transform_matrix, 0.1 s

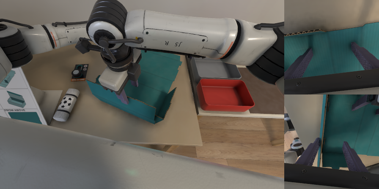R 368 107 167, 13 -2 -99, 96 -23 14, 64. L 554 187 16, -4 -16 -99, 97 -23 0, 110. Base. Head 12 58. Camera 135 14 544, 52 11 -85, 21 -98 0
right matrix: 0.234 0.963 0.134 0.368 0.972 -0.233 -0.024 0.107 0.008 0.136 -0.991 0.167; gripper: 0.064
left matrix: 0.223 0.974 -0.036 0.554 0.961 -0.226 -0.160 0.187 -0.164 0.001 -0.986 0.016; gripper: 0.110
base: 0.000 0.000 0.000
head: 0.208 1.012

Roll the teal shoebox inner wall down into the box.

right matrix: 0.232 0.964 0.133 0.380 0.973 -0.230 -0.026 0.105 0.006 0.136 -0.991 0.162; gripper: 0.050
left matrix: 0.229 0.973 -0.030 0.553 0.959 -0.230 -0.166 0.187 -0.169 0.009 -0.986 0.003
